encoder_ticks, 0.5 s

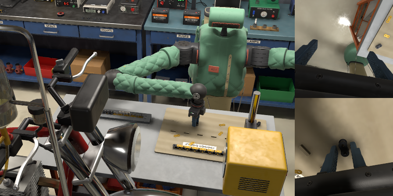R joints 93 48 -83 125 -83 96 10, 612 -143 25, 0 0 -100, -92 39 0, 28. L joints 116 65 -83 106 110 -115 46, 647 427 278, 0 0 -100, 0 -100 0, 110. Torso joints 479. Base. Camera 2142 -201 1342, -79 -11 -60, -12 99 -1
3111,2595,1104,3469,1102,3144,2161,28,3364,2793,1105,3252,3298,734,2567,110,479,0,0,2048

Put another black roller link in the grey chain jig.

3115,2594,1107,3467,1108,3148,2161,0,3363,2793,1105,3253,3298,734,2567,110,479,0,0,2048
